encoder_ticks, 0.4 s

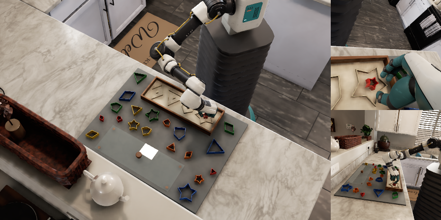R joints 3 55 111 91 -90 -65, 357 -332 76, 0 0 -100, 5 100 0, 29, tips 15 25 124, 24 69 126, 6 69 125, -10 40 63, -22 39 56. Torso joints 454. Base. Camera 1186 -851 1642, -50 18 -85, 34 94 1
2086,2671,3310,3088,1022,1311,29,15,25,124,24,69,126,6,69,125,-10,40,63,-22,39,56,454,0,0,2048

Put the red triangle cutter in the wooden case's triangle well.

2089,2652,3295,2956,1170,1577,30,15,24,124,24,69,126,6,68,125,-10,41,66,-22,39,59,454,0,0,2048
